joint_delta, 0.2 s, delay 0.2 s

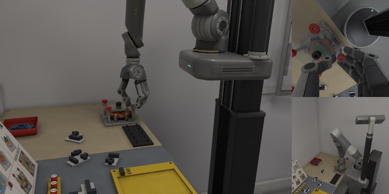R joints -25 40 -45 143 70 32 117, 356 -100 96, 0 0 -100, -82 57 0, 29, tips 0 -24 175, 30 18 177, 0 28 178, -30 19 177. Torso joints 873. Base. Camera 500 1081 467, -16 -95 -28, -99 16 2

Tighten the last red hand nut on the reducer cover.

R595450600501454417055502t500497501i500507502m500499500r500507501 B500500500
